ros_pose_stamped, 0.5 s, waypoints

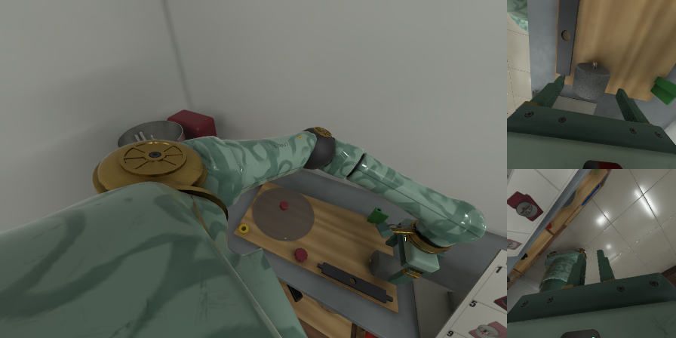R 498 -361 145, 0 0 -100, 10 -100 0, 22. L 528 71 91, 0 0 -100, 79 62 0, 95. Base. Head 64 43. Camera 110 74 598, 32 66 -68, 90 -44 0
right_pose: {position: {x: 0.4982, y: -0.3615, z: 0.1449}, orientation: {x: 0.999, y: 0.048, z: -0.001, w: 0.001}}
right_gripper: {position: 0.0219}
left_pose: {position: {x: 0.5284, y: 0.0708, z: 0.0912}, orientation: {x: -0.436, y: -0.900, z: 0.000, w: 0.002}}
left_gripper: {position: 0.0950}
base: {forward: 0.0000, left: 0.0000, turn_left: 0.000}
head: {pan: 1.119, tilt: 0.752}

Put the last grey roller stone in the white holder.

right_pose: {position: {x: 0.4982, y: -0.3614, z: 0.1449}, orientation: {x: 0.999, y: 0.048, z: -0.001, w: 0.001}}
left_pose: {position: {x: 0.5282, y: 0.0710, z: 0.0503}, orientation: {x: -0.440, y: -0.898, z: 0.001, w: -0.001}}
